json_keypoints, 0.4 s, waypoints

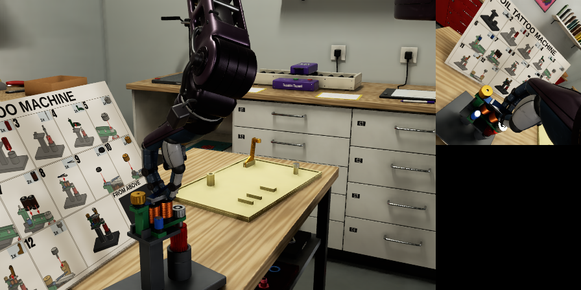R 467 40 157, 0 0 -100, 74 -67 0, 6, tips 13 29 104, 19 48 104, 5 48 104, -8 33 49, -18 34 44. Base. Camera 435 683 402, -6 -96 -27, -100 7 0
{"arm": {"points": [467.7, 39.8, 277.2, 457.5, 48.4, 157.2, 476.8, 30.7, 157.2], "thumb": [12.8, 29.0, 103.9], "index": [19.0, 48.0, 104.5], "middle": [5.3, 47.6, 104.3], "ring": [-7.9, 33.3, 49.3], "little": [-18.0, 34.0, 44.4]}, "base": [0.0, 0.0, 0.000]}

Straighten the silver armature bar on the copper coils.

{"arm": {"points": [468.8, 38.8, 276.9, 460.7, 45.2, 156.9, 476.0, 32.3, 156.9], "thumb": [13.9, 44.2, 98.6], "index": [18.0, 41.0, 102.5], "middle": [5.0, 40.3, 100.6], "ring": [-8.0, 33.4, 48.9], "little": [-17.8, 34.2, 44.0]}, "base": [-0.1, 0.0, 0.000]}
